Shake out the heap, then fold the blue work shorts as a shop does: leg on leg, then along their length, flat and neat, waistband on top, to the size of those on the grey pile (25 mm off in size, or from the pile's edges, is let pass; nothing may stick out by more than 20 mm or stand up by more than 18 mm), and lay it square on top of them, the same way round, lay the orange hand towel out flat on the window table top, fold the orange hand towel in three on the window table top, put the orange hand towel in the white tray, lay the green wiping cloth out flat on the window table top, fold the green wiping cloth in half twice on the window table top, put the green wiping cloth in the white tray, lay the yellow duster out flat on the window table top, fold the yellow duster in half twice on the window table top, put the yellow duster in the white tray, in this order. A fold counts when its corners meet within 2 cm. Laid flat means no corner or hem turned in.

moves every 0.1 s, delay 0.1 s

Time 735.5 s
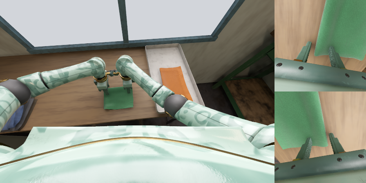C563 R489647328499600493488507599048e540592281 L454648326500600495512496401049e399574286 E500564

hold
L500500499
R500501500 L500501499
R500502500 L500502499
R500502499 L500502500
R500502499 L500502500
R500502500 L500502499
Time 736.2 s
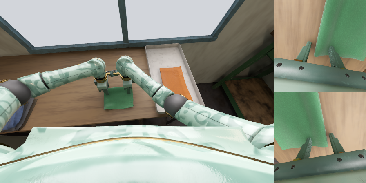C563 R489648328499600493488507599048e540592281 L454649325500600496511496401049e399574286 E500564

R500502500 L500502499
R500502499 L500503499
R501503499
R501503500 L501502500
hold
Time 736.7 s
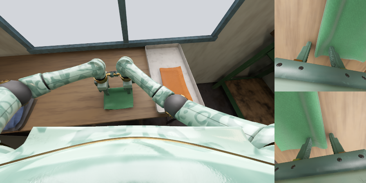C563 R489649328499600493488507599048e540592281 L454650325500600496512496401049e400575285 E500564

R500502499
L500502500
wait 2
R500502499499500500495 L500502499500500500495
R501502498498500500500 L501502498
R501502497498500500492 L501502496499501499490
R501502497 L500502496498501499500
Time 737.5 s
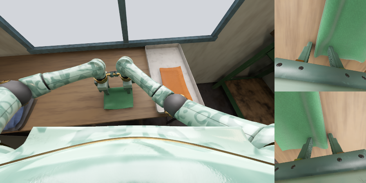C563 R489649328500600491488509599043e539592282 L454650325500600496512496401043e400575285 E500564

R501502497498500500493 L500502497498500500495
R501502496 L500502496498500500500
R501502496498500499494 L500501495498500500490
R501502495498500499500 L500502494497500500490
R500501496498500500492 L500502496498500500496
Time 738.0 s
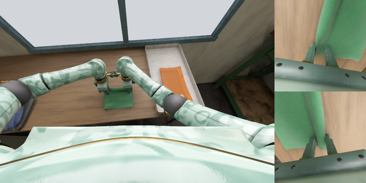C563 R489649326500599488488512599027e539592282 L454650323501600492511492401025e399575285 E500564

R500501496498500500500 L501502496498500500500
R501502495498500500494 L501501495497500500491
R501501495498500500500 L501501494497500500490
R501501496498500500491 L500502495498500500492
R500502497499500500492 L500502496499500500492
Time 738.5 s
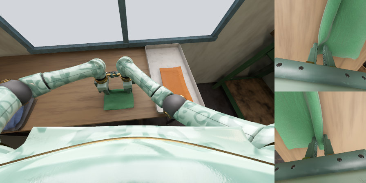C563 R490649325500599485488515598017e539592281 L455650322501599489511489401016e400575286 E500564

R500502497500500500492 L499502497500500500493
R501501498500500500492 L499503497500501500494
R501502498500500500492 L500503497499501500494
L500502498499500500494
L500502499500500500495
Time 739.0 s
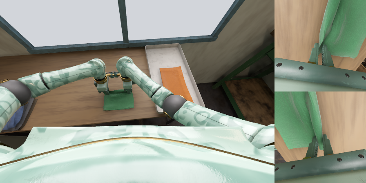C563 R490649324500599484488516598015e539592281 L455649321502599488510488401009e399574286 E500564

hold
hold
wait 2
R501500498 L499501499
R502498497501500499500 L498498498501499501500
R502495496502500499500 L498495497502499501500
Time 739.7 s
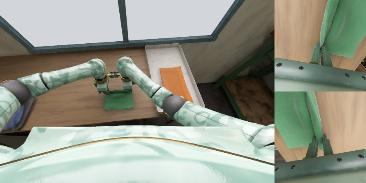C563 R490648323500599484488516598015e539592280 L455649320502599488510487401005e399574285 E500564

R501492496502500500500 L498492496502500501500
R501490496503500500500 L498490495502500501500
R501489495503500500500e506504497 L499489494502500501500
R501487493503499500500e509504500 L501486492503500501500
R501484492503499500500 L502483490503500501500
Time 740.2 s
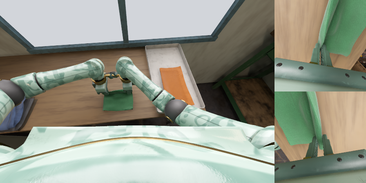C563 R490644321500599490488510599015e541595277 L455644318501600492511492401005e396573284 E500564

R501483491503500501500e508504498 L501481489503500501500
R500482490503500501500e510502502 L501481489504500500500
R501481490503500501500e512501504 L501482490504500500500
R501481490503500501500e512500506 L501482490503500500500
R501481490503500500500e513497509 L501481491503500500500
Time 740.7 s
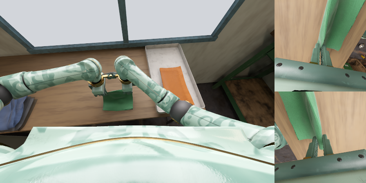C563 R490634316498600497488503599015e546597277 L456634313501600499512499401005e392569283 E500564

R502480491502500500500e514494514 L501479491503500500500
R501477495502500501500e514489520 L500477494503500500500
R501475498502500501500e514483525 L500476498503500500500
R501473500503500500500e513477528 L500474500503501501500
R501471501503500500500e512473530 L501473500503501501500
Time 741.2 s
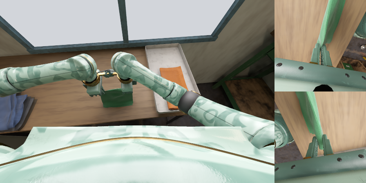C563 R491622313497600502488497599015e554593285 L456622310501600505512505401005e388563283 E500564

R501472501502500500500e511471530 L500473500503500501500
R500474501502500500500e509470528 L499475500
R500479501 L499480500502500500500
R500484500501500500500e504481514 L500486500
R501491500 L501493499
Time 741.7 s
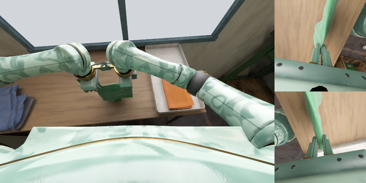C563 R491610314497600507488493599015e559579299 L456609310501600510511510401005e387556285 E500564

hold
L500500500
hold
hold
hold
